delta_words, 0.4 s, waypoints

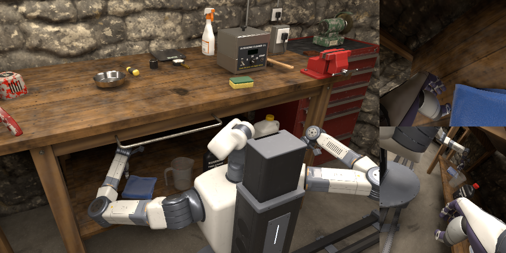R 454 856 1054, 1 100 1, -100 1 9, 30, tips 15 24 125, 21 70 126, 4 69 125, -13 70 121, -28 72 109. L -371 983 1184, 6 100 -8, 57 -10 -82, 31, tips 15 -24 124, 21 -70 125, 4 -70 125, -13 -71 122, -28 -73 110. Base. Camera 1477, -1 50 87, 100 2 0

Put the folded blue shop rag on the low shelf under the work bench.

R close 1t500500500i500501500r500500500l500500500 L right 3 down 6 near 21 tipnear 1 ccw 28 tipright 1 open 1t500500500i500500500m500500500r500500500l500500500 B500500500
